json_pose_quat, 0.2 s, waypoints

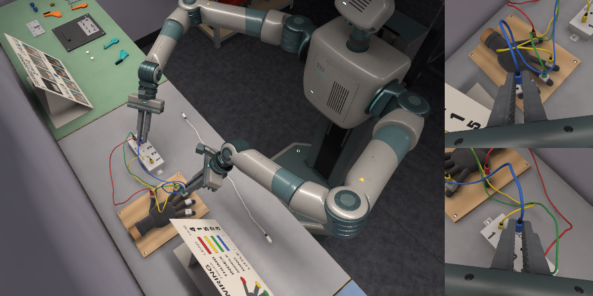R 728 -366 961, 54 34 -78, 62 -78 9, 11. L 702 -56 997, 53 -33 -78, -62 -78 -9, 11. Camera 867 437 2032, -28 -45 -85, -80 59 -5
{"right": {"position": [0.728, -0.366, 0.961], "rotation": [0.069, -0.885, -0.324, -0.328], "gripper": 0.011}, "left": {"position": [0.702, -0.056, 0.997], "rotation": [0.066, 0.887, -0.323, 0.323], "gripper": 0.011}}

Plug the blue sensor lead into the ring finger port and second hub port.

{"right": {"position": [0.730, -0.365, 0.914], "rotation": [0.109, -0.874, -0.266, -0.391], "gripper": 0.000}, "left": {"position": [0.707, -0.075, 0.938], "rotation": [0.104, 0.876, -0.268, 0.386], "gripper": 0.000}}
